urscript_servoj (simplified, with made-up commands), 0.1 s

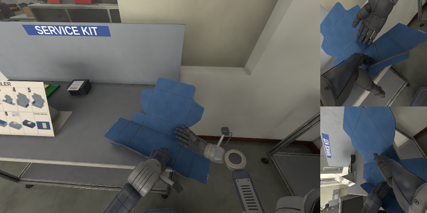R joints -46 -19 52 110 81 -59 48, 408 -84 973, 9 99 5, 84 -5 -54, 30, tips 55 103 75, 26 143 97, 4 153 102, -18 145 98, -40 123 85. L joints -17 -6 -29 117 -16 -73 18, 335 -29 864, 5 -2 -100, -89 45 -6, 96, tips 15 12 123, 21 -106 124, 4 -107 126, -12 -106 122, -28 -104 103. Torso joints 611. Base. Camera 111 -5 1476, 71 -3 -71, -5 -100 0
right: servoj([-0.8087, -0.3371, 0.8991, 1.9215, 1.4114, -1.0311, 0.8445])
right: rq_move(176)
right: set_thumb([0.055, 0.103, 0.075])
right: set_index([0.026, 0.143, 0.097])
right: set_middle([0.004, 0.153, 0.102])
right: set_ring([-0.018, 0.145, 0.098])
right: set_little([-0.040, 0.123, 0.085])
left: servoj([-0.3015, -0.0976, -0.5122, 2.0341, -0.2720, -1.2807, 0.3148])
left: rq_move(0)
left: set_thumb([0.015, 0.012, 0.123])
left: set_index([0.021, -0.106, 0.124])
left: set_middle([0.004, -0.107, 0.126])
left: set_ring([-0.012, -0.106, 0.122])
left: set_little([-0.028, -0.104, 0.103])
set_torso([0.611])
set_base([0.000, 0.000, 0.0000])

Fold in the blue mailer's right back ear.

right: servoj([-0.8125, -0.3544, 0.9566, 1.9470, 1.4401, -1.1368, 0.8095])
right: set_little([-0.040, 0.122, 0.086])
left: servoj([-0.2954, -0.0764, -0.5094, 1.9976, -0.2369, -1.3281, 0.3143])
left: rq_move(19)
left: set_thumb([0.015, 0.013, 0.123])
left: set_middle([0.003, -0.092, 0.129])
left: set_ring([-0.012, -0.107, 0.122])
left: set_little([-0.028, -0.105, 0.102])
